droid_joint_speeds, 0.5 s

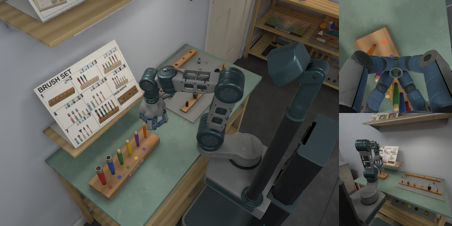R joints -32 8 -15 120 1 75 -93, 435 184 216, 0 -1 -100, -41 91 -1, 14, tips 0 -15 156, 16 0 156, 0 17 156, -16 0 156. Torso joints 593. Base. Camera -86 751 1184, 39 -52 -76, -80 -60 0

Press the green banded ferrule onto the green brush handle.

[-0.17, -0.23, 0.45, -0.50, -0.02, 0.06, -0.08, 1.00, 0.000, 0.000, 0.000, 0.000, 0.000, 0.000, 0.000, 0.000, 0.000, 0.000, 0.000, 0.000, 0.000, 0.000, 0.000, 0.000]
